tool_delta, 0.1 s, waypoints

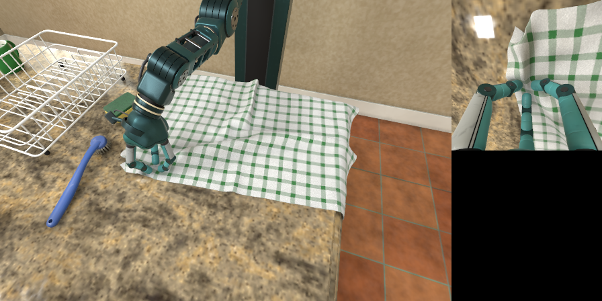R -193 481 332, -7 98 -16, 76 16 63, 17, tips 0 -17 151, 15 9 151, -14 8 151. Camera 498, -3 79 61, 100 4 0

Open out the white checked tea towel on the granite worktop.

R500500499500500500531t500485501i516509502m486508502
